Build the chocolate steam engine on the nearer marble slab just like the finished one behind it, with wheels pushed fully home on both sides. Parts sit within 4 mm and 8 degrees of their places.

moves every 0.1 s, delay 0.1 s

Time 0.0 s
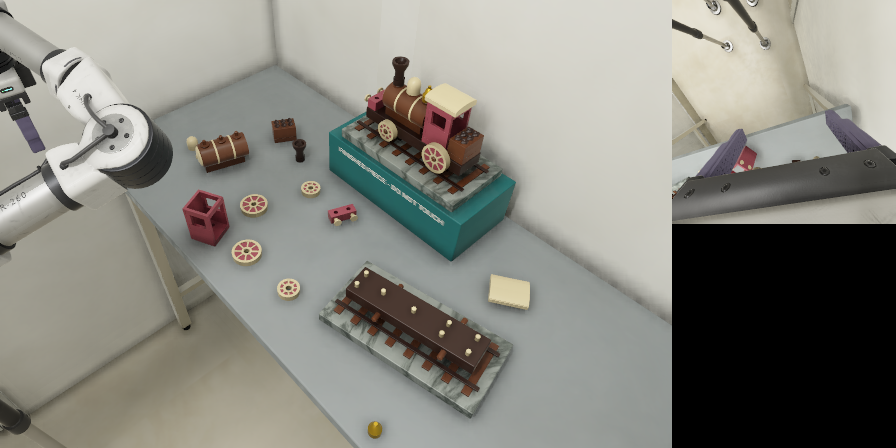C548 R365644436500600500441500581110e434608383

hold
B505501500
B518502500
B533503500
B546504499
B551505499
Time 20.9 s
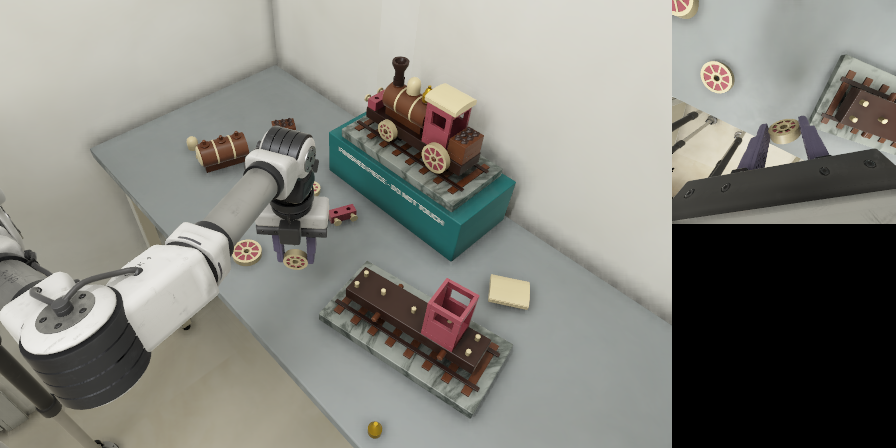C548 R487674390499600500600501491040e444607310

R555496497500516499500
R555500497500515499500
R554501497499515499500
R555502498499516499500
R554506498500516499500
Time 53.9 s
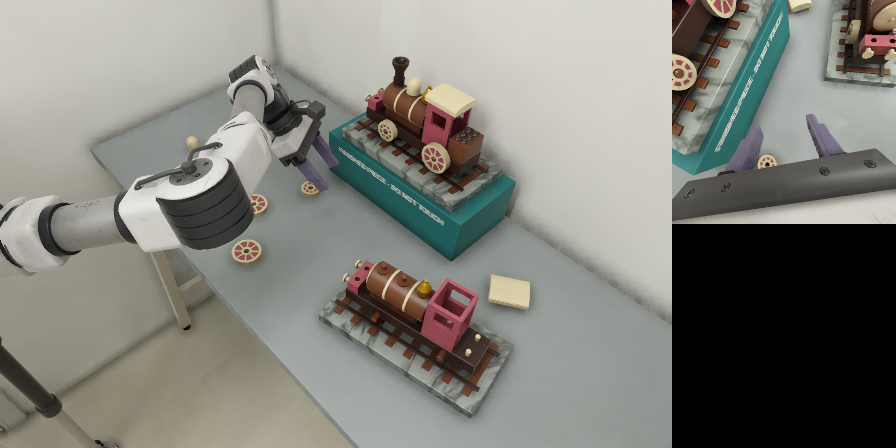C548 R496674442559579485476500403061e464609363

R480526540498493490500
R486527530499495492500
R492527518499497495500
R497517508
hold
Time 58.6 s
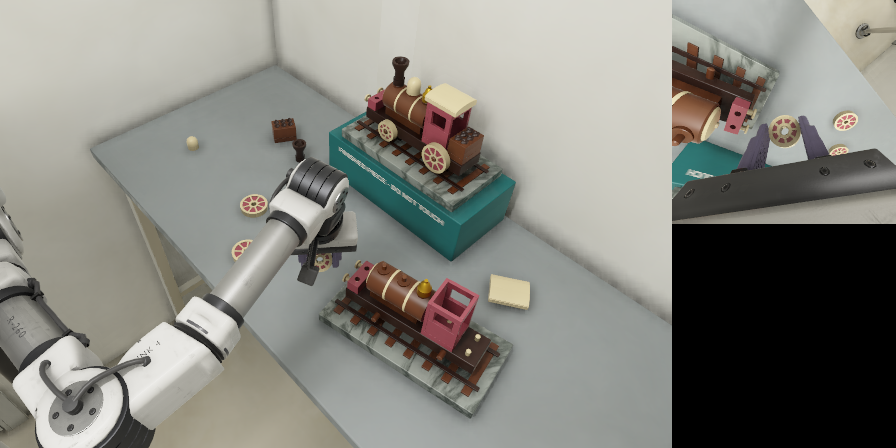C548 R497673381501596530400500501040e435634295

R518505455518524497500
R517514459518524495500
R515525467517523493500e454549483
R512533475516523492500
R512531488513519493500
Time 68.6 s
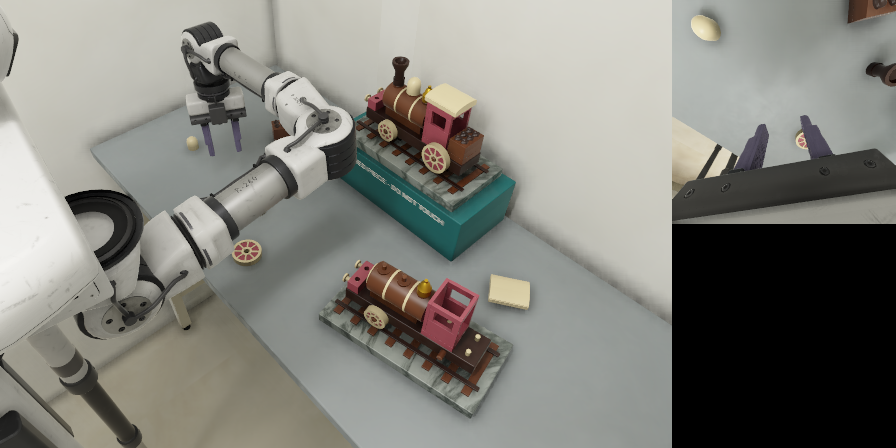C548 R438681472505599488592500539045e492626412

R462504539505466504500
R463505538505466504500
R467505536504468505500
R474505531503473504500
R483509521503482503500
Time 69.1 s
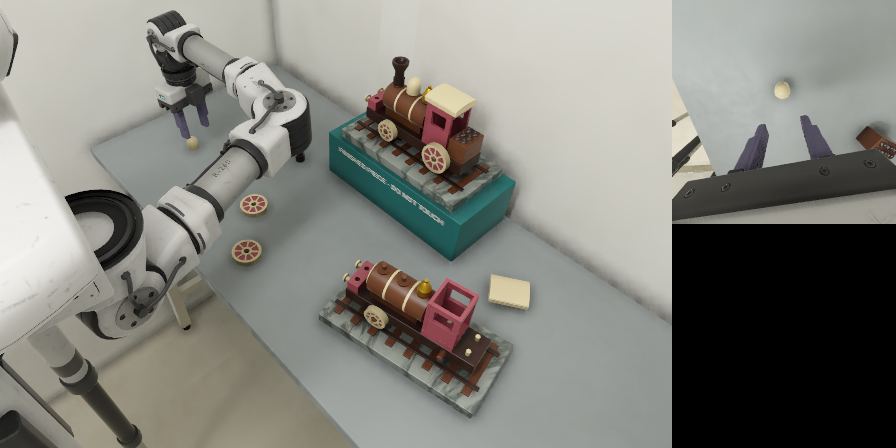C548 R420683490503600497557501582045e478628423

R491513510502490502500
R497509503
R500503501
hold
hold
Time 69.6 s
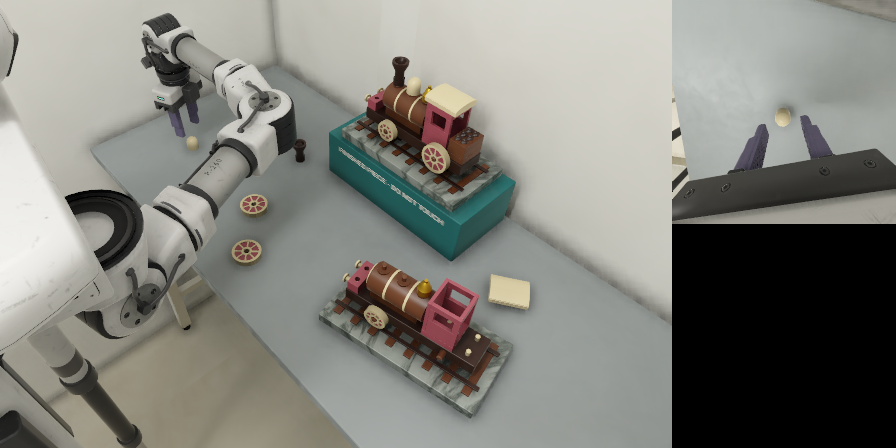C548 R415687496500600500540500591045e473631426

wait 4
R501500500
hold
hold
hold
R500512498
R501524495
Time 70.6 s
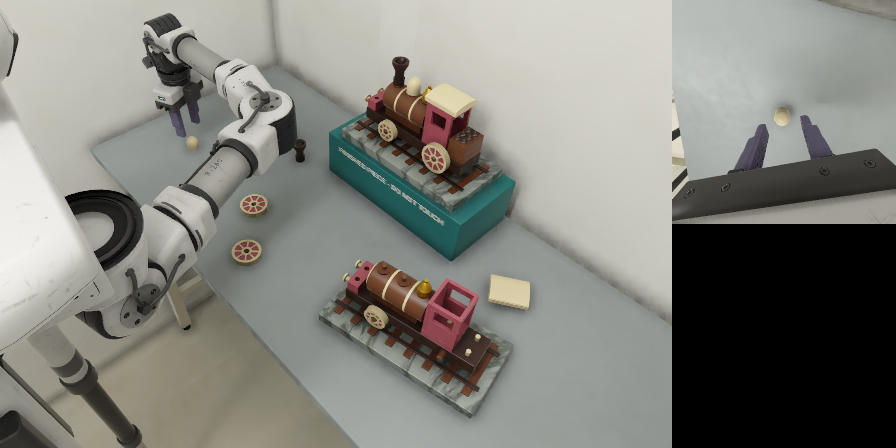C548 R416688496500600500541500591045e474632426

R500529496
R500527499
R499517500
hold
hold
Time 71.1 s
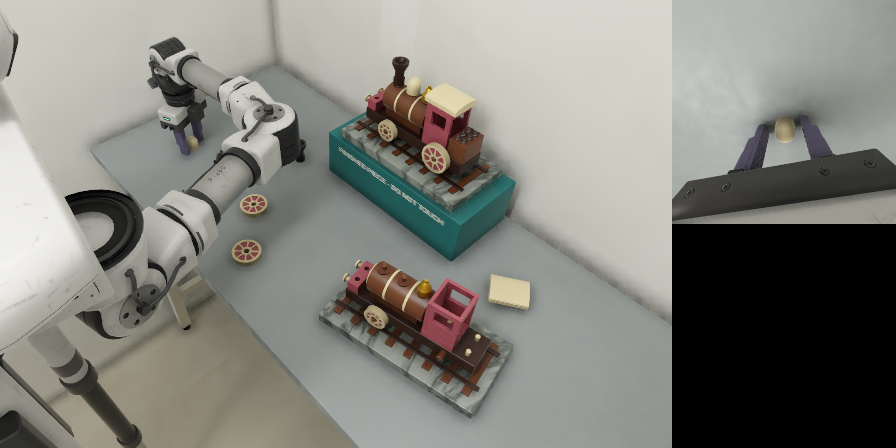C548 R416700494500600500541500591045e474637426

R500500500500500500471
hold
hold
hold
hold
hold
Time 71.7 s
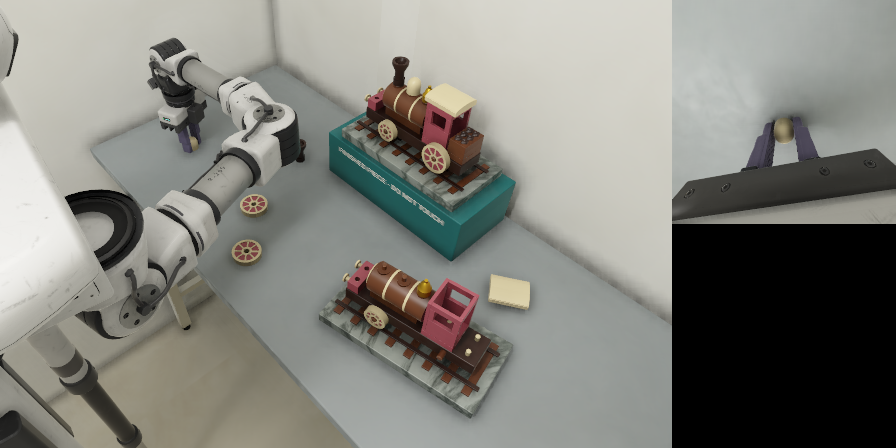C548 R416700494500600500541500591025e474637426

hold
hold
R504485497
R510471491e513489493
R521472479500501500500
R530482468
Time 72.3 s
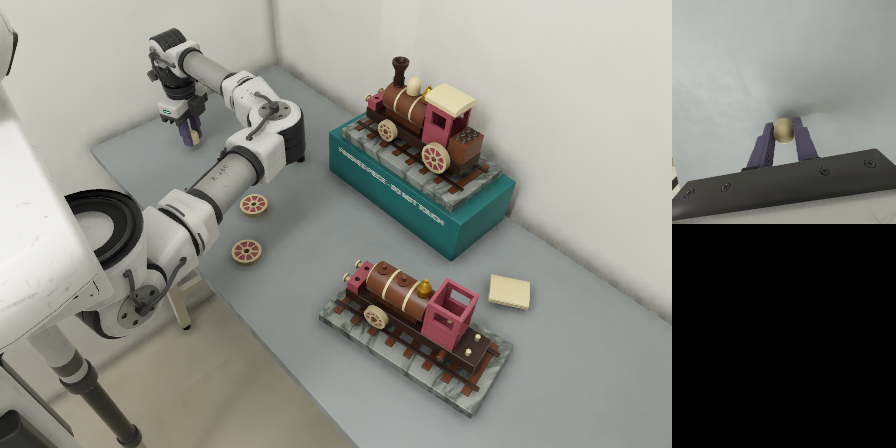C548 R418692492500600501541499591025e477634424

R536487463499502500500
R537489462499503500500
R536489461
R534489461499502500500
R535489461499502500500
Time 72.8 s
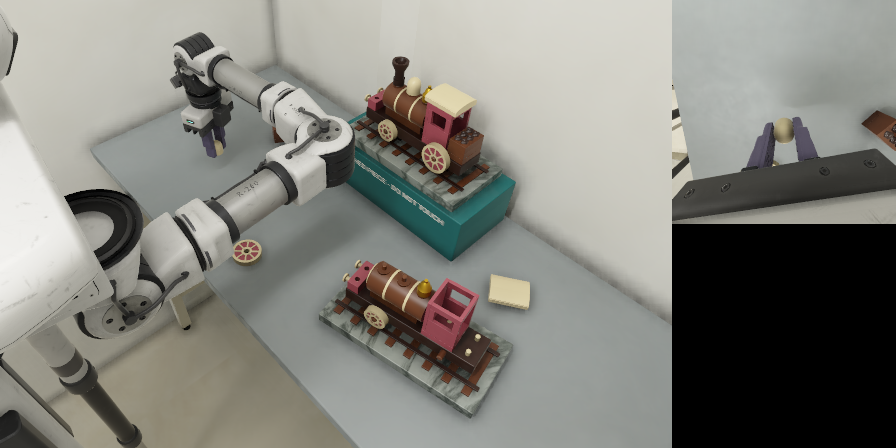C548 R437685472500600501544499590025e497630408

R536489461499502500500e530499457
R537488461499502500500
R538487461499502500500
R538488462500502500500
R537489461500502500500
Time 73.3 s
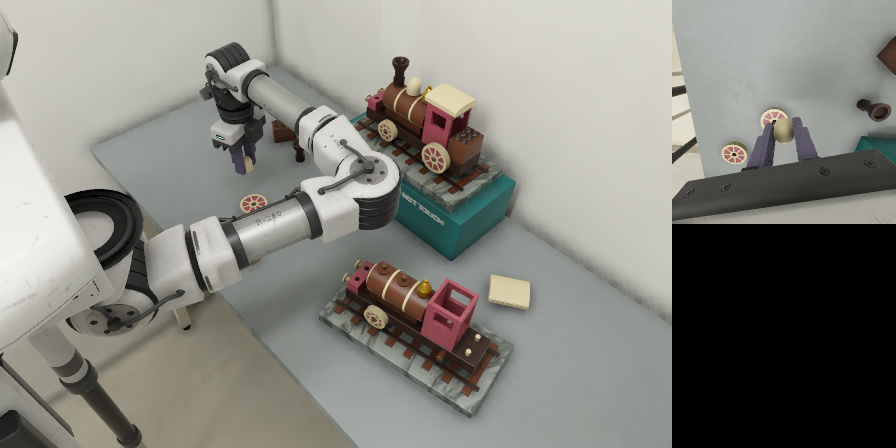C548 R457679451500600500547500588025e513628384

R536489460499502500500
R535488459499502500500
R535488460499502500500e508501447
R535489462499502500500
R536489462499502500500e499485445
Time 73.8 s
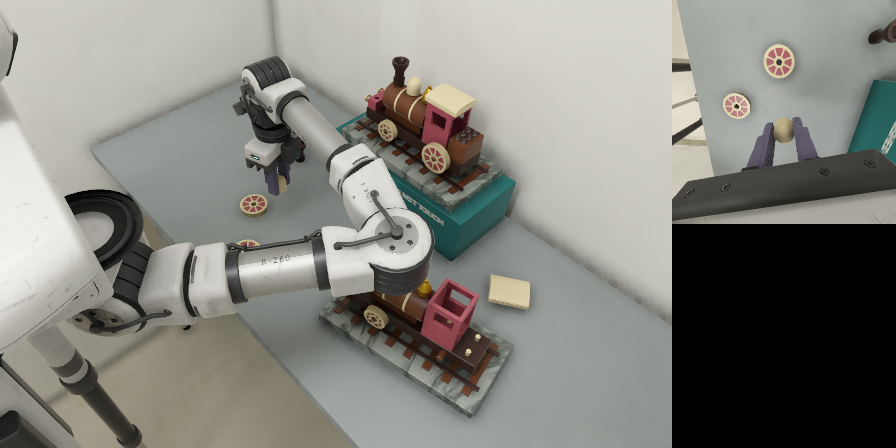C548 R478672428500600500551500586025e521628349

R536489461500502500500
R536487460500503500500
R537487460e488487445
R537487461499502500500e483479447
R536488461500502500500
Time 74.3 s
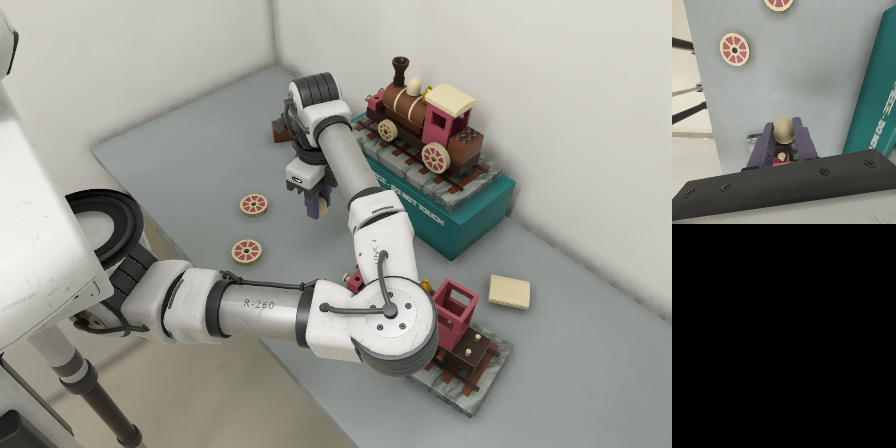C548 R496666409500600500554500584025e517622324

R534489461500502500500e482497456
R533489461499502500500e478485458
R534488461499502499500
R536487461500502499500e478495468
R536488461500502500500e477490470
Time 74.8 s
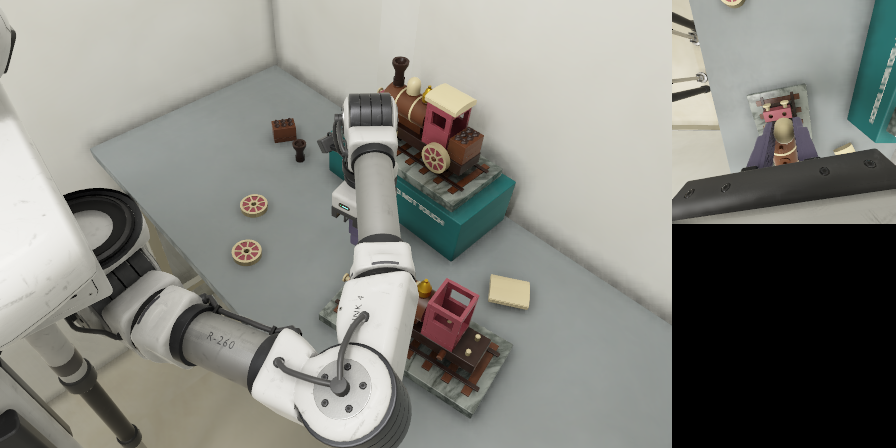C548 R514659388500600500557500582025e506616301

R533491462499502500500e476484474
R524502472499502500500
R516513485
R509513495
R503506499
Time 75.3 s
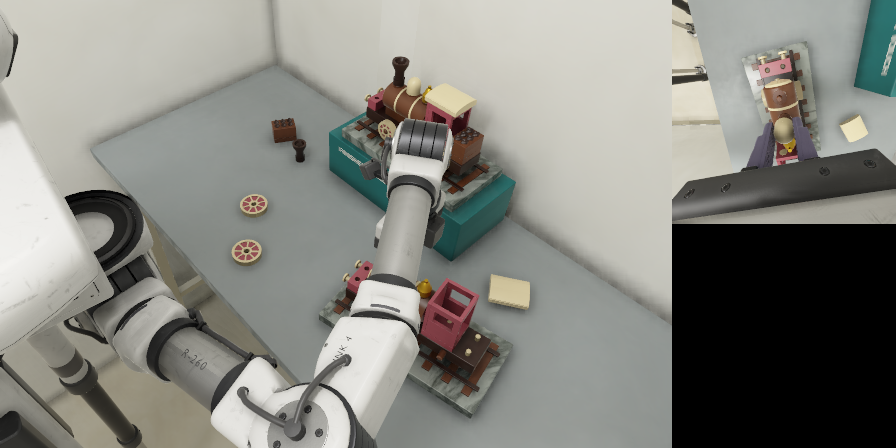C548 R528660373500600500559500580025e497614289

R500502500
R499502500
hold
hold
hold
R500503500
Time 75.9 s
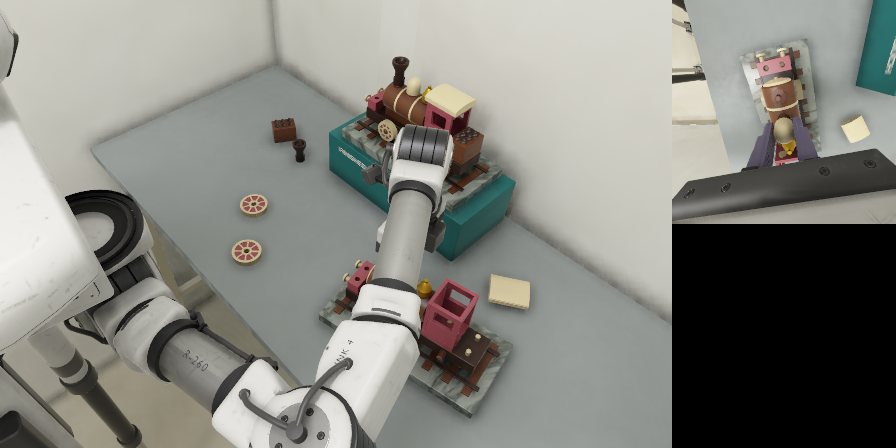C548 R528661373500600500559500580025e498615289

R501507500501501499500
R501510500
R501509500500500500500
R501508500
R501508500
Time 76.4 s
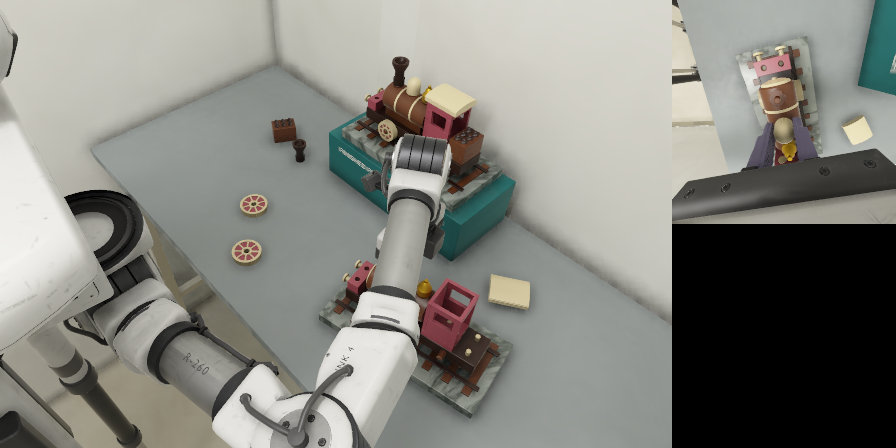C548 R528665373500600500560500580025e498617288

R500505500
hold
hold
R501502500500500500515
R501502500500500500514
hold
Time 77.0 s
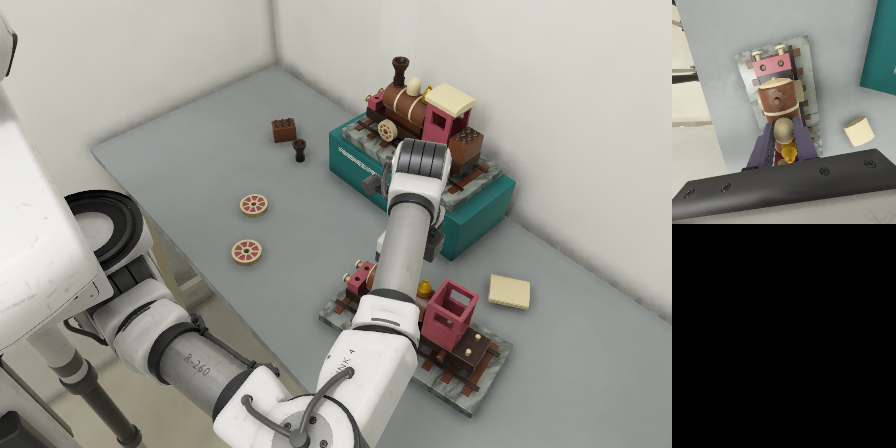C548 R528666373500600500560499580025e498617288

hold
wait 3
R500500500
hold
hold
R500482500
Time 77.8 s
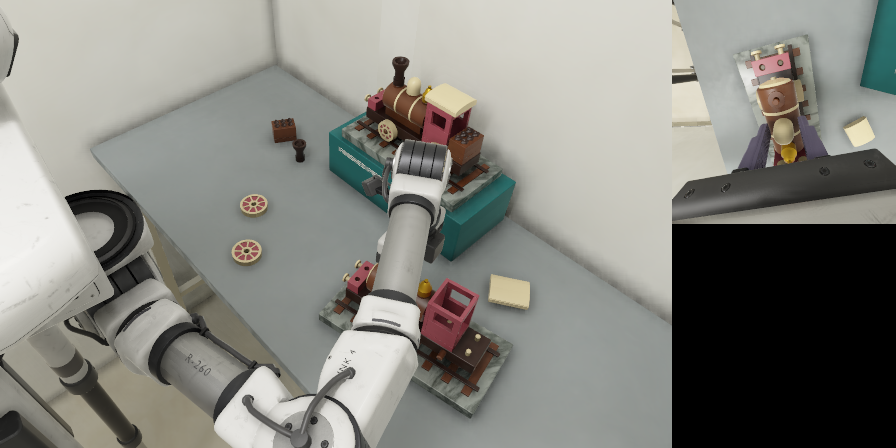C548 R528667373500600500560500580039e498618288

R498466503
R491467518500503500500
R484479535500506500534
R480490546500507500500
R478496550500507500500
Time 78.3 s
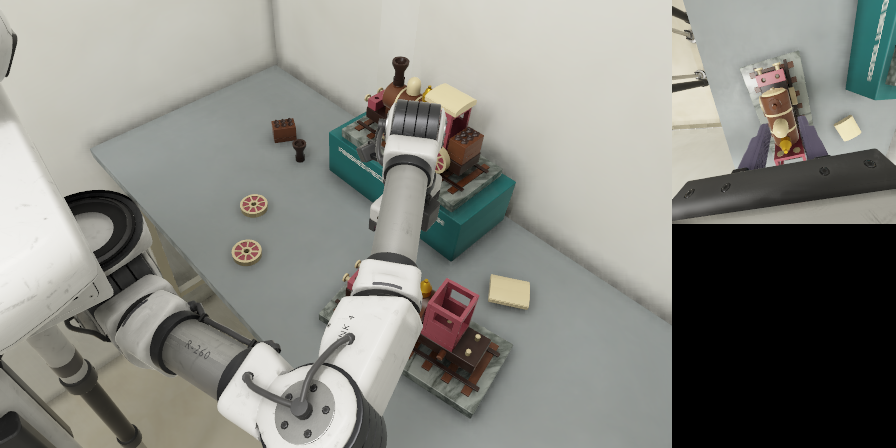C548 R525655381501600500563499577039e500610295

R477499550500507500500
R476500550500508501500
R477500550501508500500
R478500551501508500500
R477501552500507500500e516502552
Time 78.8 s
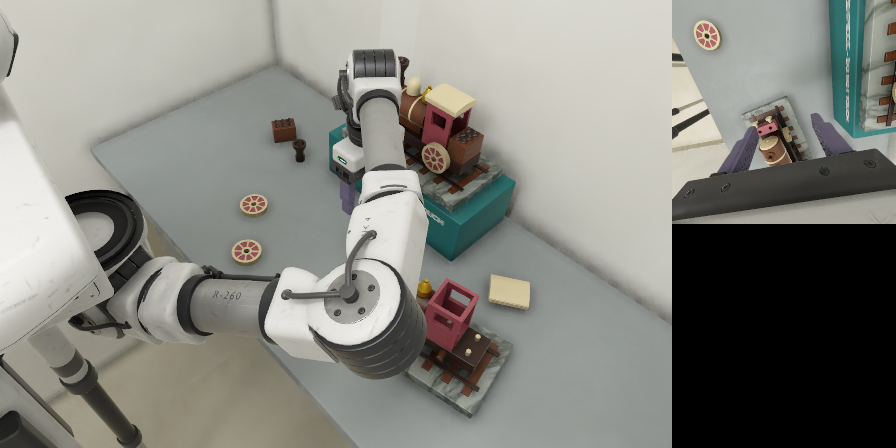C548 R513654407501600500574500568073e510602318

R476502552500507500500
R475504552501508500500
R475505551501508500500
R477509551501507500500
R479513551500507500500
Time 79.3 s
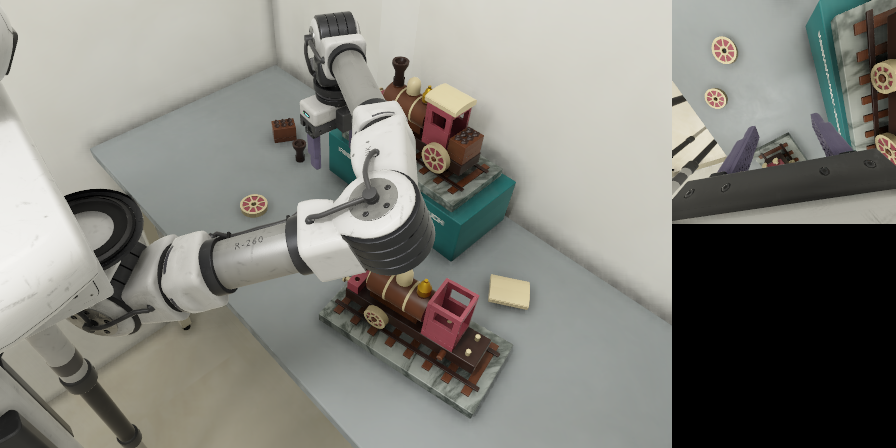C548 R499655435500600500583500556073e515601347

R479516550500508500500
R479519549501508500500
R478520549501508500500
R478520549501507500500
R477519548501507499500
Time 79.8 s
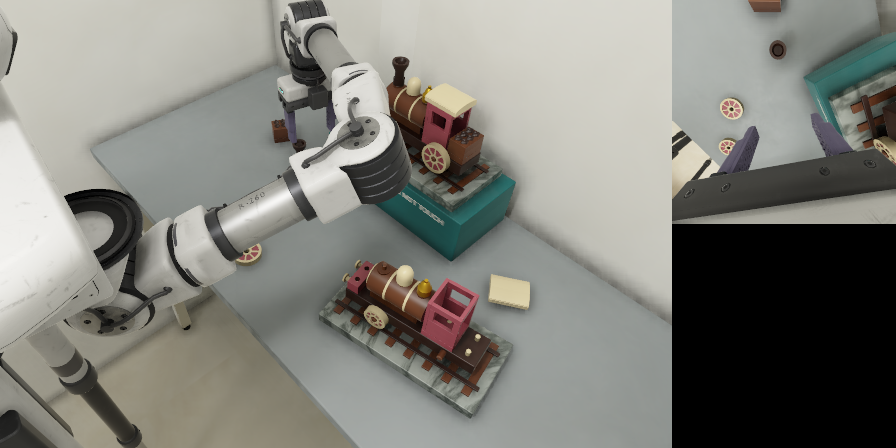C548 R486665465500600499591500542073e509605381

R478519547501508499500
R478519548501508500500
R478520549501507500500
R480518549501507500500
R482516547501507500500
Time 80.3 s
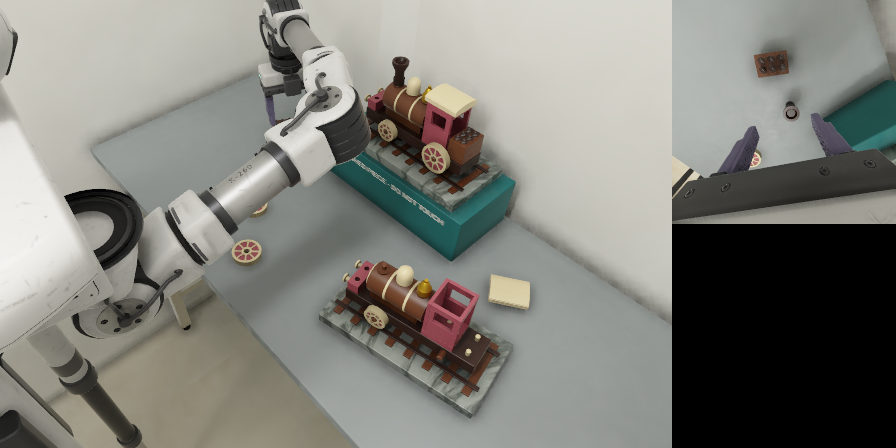C548 R475674488500600500595500531073e499611401

R487518535501506500500
R492519521500504499500
R498513510
R500504503501500500500
hold
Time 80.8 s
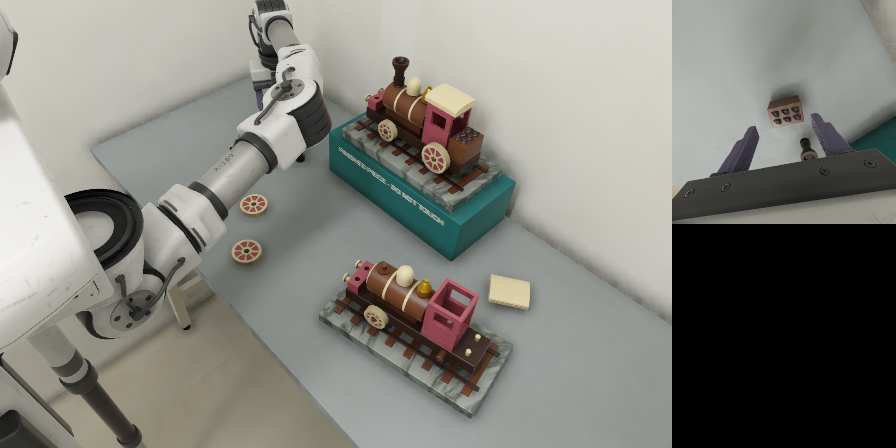C548 R469683504501600499598500522073e486619416

hold
hold
R502515500500499500500
R504530500500498500500
R504536500
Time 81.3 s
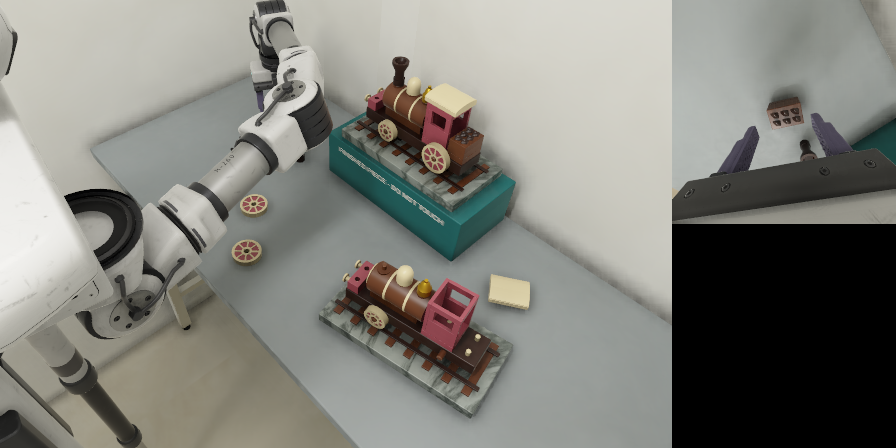C548 R469685504500600500597500523073e487620416

R501530501
R499518500
hold
hold
R501499500500500500471
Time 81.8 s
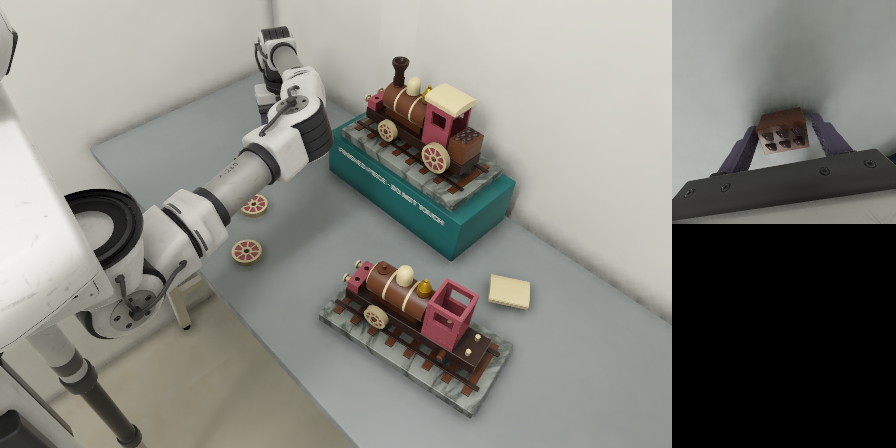C548 R470697504500600500597500524073e487626416

hold
hold
hold
hold
hold
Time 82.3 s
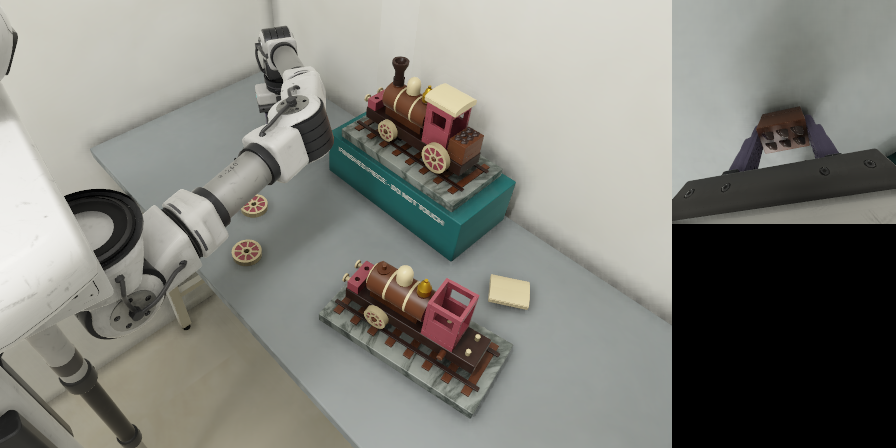C548 R470697504500600500597500524054e487626416

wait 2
R501485497
R503470492500499500500
R510462480500497500500
R516463467500495500500
R521465461500494501500
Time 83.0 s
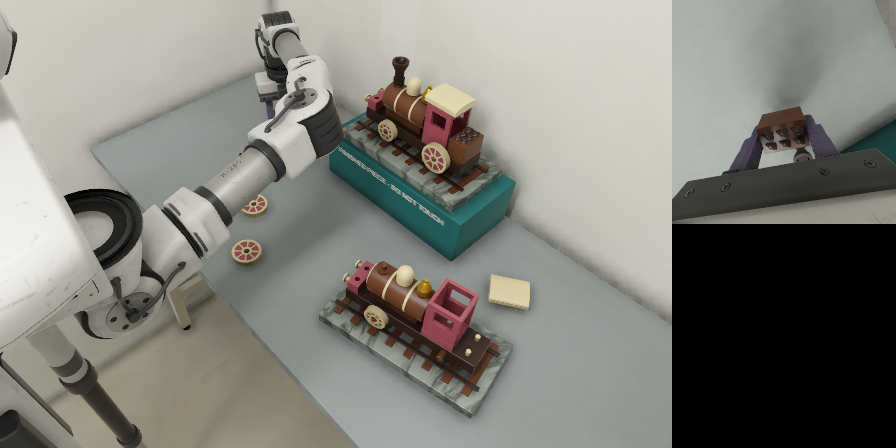C548 R473685498501600500596499527054e491620412

R523466459499494501500
R523466460499494500500
R522465463499494500500
R521465463499494500500
R522466462499494500500
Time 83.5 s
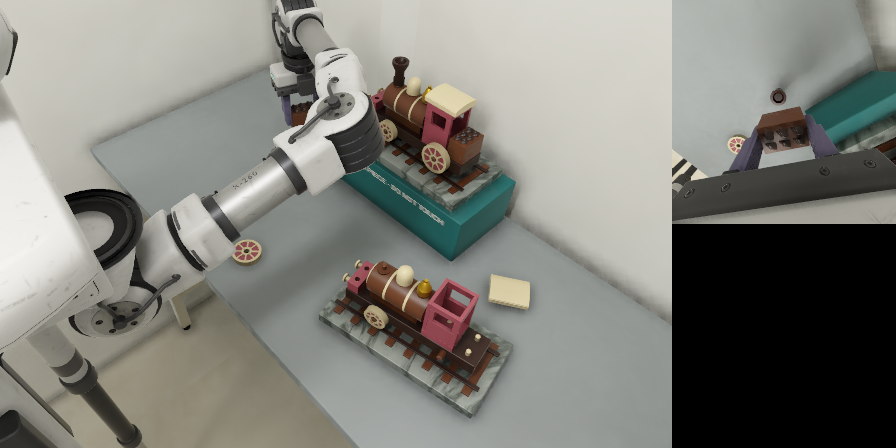C548 R485667478501600500593499537054e505608391

R522467461499494500500
R522469460499494501500
R523474458499494501500
R526479456500494500500
R527487454500494500500
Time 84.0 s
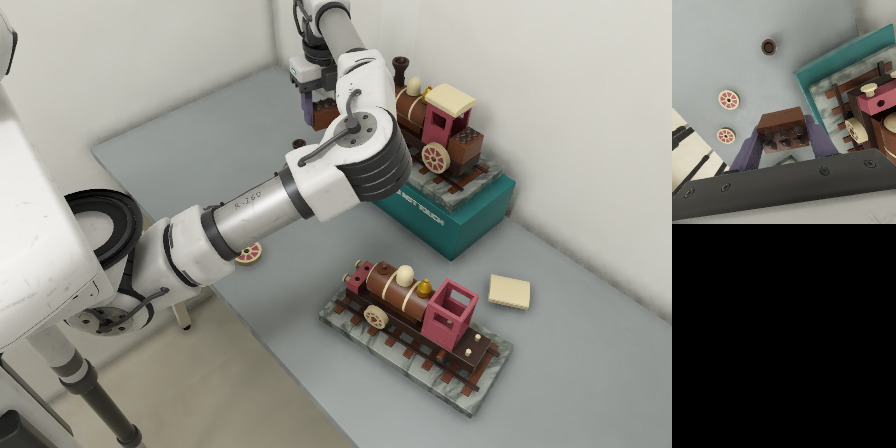C548 R498650454501600500587499548054e512598364

R526494453499494500500
R526499453499494500500
R527500453499494500500
R528499452499494500500
R528497451500494500500
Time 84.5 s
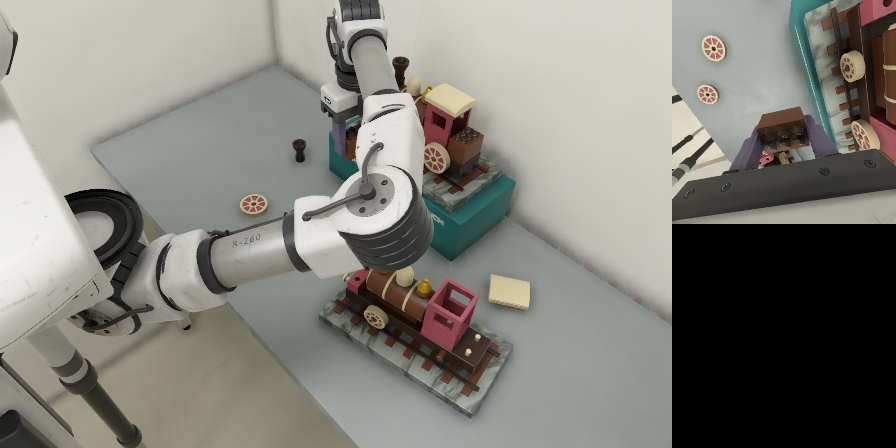C548 R511648431501600500582499557054e514599344

R528498451500495500500
R528500452499495500500
R528502453499494500500
R529503453500494500500
R529503452500494500500
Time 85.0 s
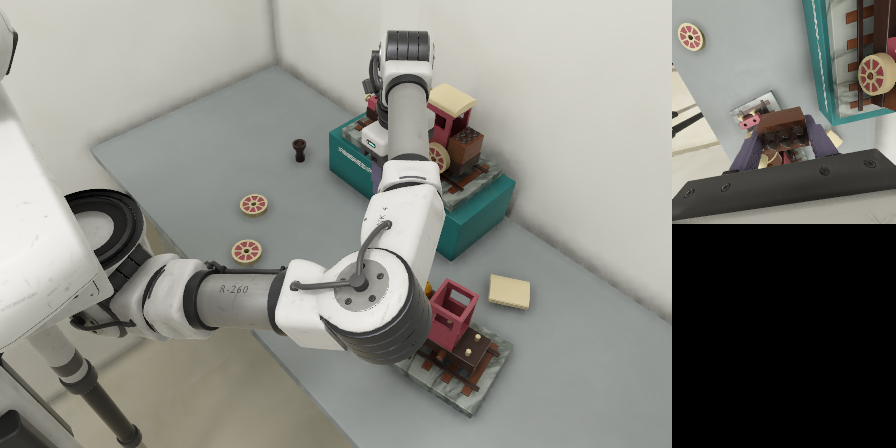C548 R528649402501600500575499566054e510605315

R528503452499494500500
R526504453499494500500
R526505454500495500500
R526505453500495500500e483503471
R526505451499494499500e480495473
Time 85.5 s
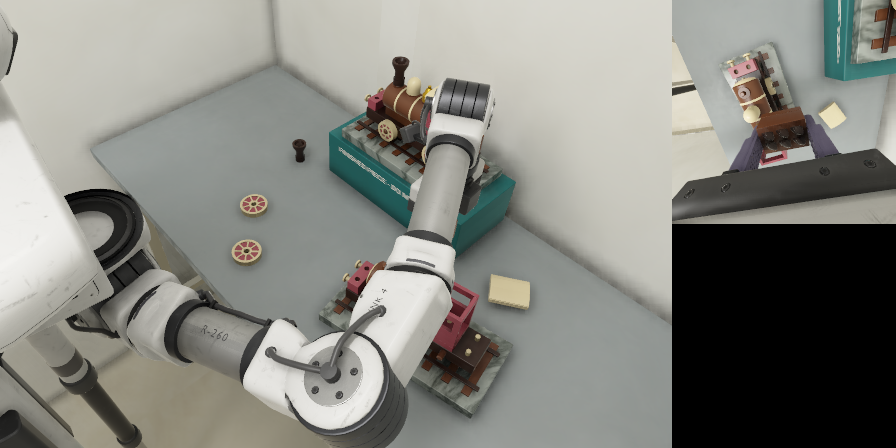C548 R543651377500600500567500574054e503611297

R526502451499494499500
R526503454500495500500
R523514461500495500500
R518527469499496500500
R511537482
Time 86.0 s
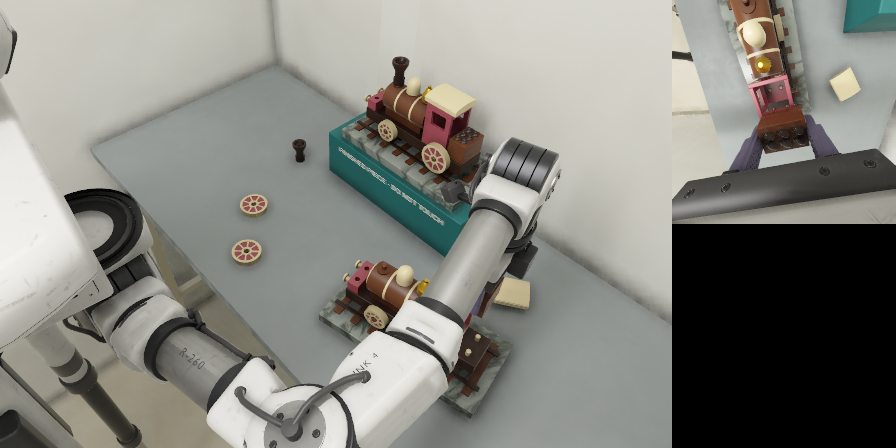C548 R554656356501600500560499580054e497613289

R505541494
R501538501500500499500
R500530502
R499518501
R499508500
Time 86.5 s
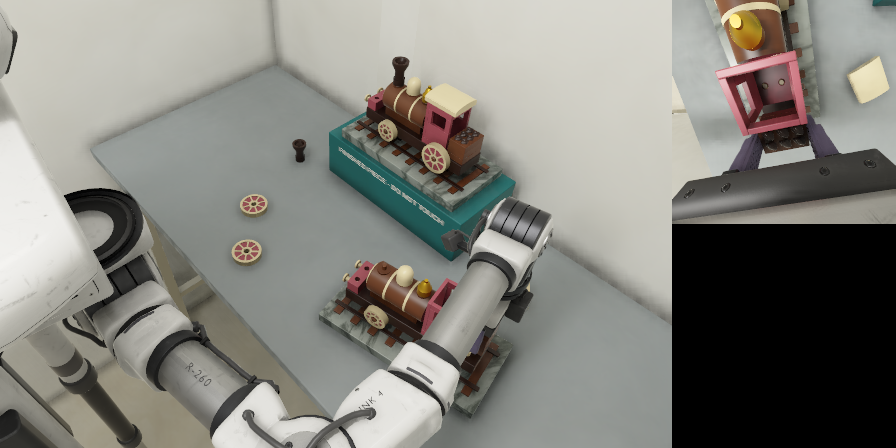C548 R556675353501600499559500580054e496623285

R499502499
R499501499
hold
hold
hold
R499502500501500501500
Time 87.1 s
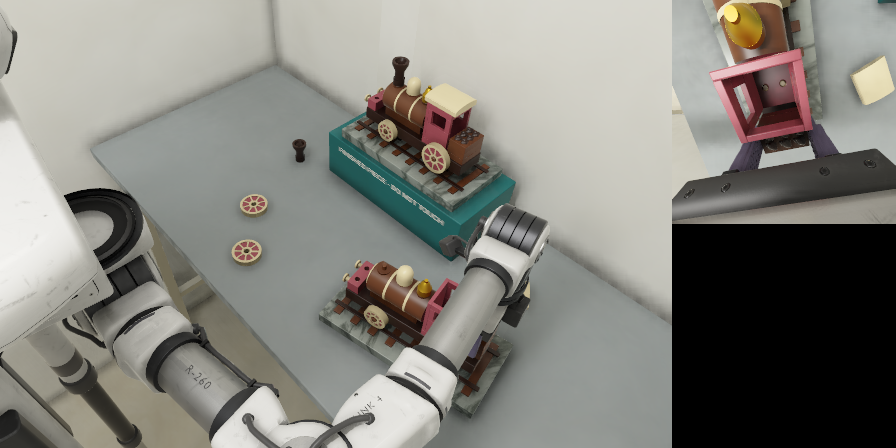C548 R556676353501600499559500580054e496624285

R497505500
R497508499501500501500
R499509500
R500509500
R500508500
